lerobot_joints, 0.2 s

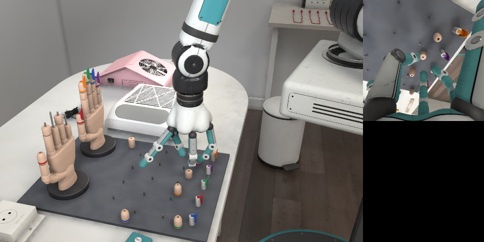R joints -41 30 130 0 20 -122, 353 258 72, 0 0 -100, -96 28 0, 33, tips 0 -24 147, 112 -37 129, 15 20 146, -14 20 146, -113 -37 129. Torso joints 683. Camera -13 907 598, 44 -74 -50, -86 -51 -1
{"j1.pos": -41.3, "j2.pos": 29.6, "j3.pos": 129.6, "j4.pos": 0.1, "j5.pos": 20.5, "j6.pos": -122.4, "grip.pos": 21, "thumb_x.pos": 0.0, "thumb_y.pos": -24.3, "thumb_z.pos": 146.6, "index_x.pos": 112.4, "index_y.pos": -36.8, "index_z.pos": 129.4, "middle_x.pos": 14.6, "middle_y.pos": 20.3, "middle_z.pos": 146.1, "ring_x.pos": -14.1, "ring_y.pos": 19.8, "ring_z.pos": 146.3, "little_x.pos": -112.8, "little_y.pos": -36.7, "little_z.pos": 129.2, "t1.pos": 683.5}

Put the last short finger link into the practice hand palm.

{"j1.pos": -41.3, "j2.pos": 30.1, "j3.pos": 129.5, "j4.pos": 0.1, "j5.pos": 20.1, "j6.pos": -122.4, "grip.pos": 21, "thumb_x.pos": 0.0, "thumb_y.pos": -24.7, "thumb_z.pos": 146.4, "index_x.pos": 112.0, "index_y.pos": -36.2, "index_z.pos": 129.5, "middle_x.pos": 14.9, "middle_y.pos": 20.6, "middle_z.pos": 146.4, "ring_x.pos": -14.8, "ring_y.pos": 20.5, "ring_z.pos": 146.6, "little_x.pos": -112.5, "little_y.pos": -36.4, "little_z.pos": 129.6, "t1.pos": 683.4}
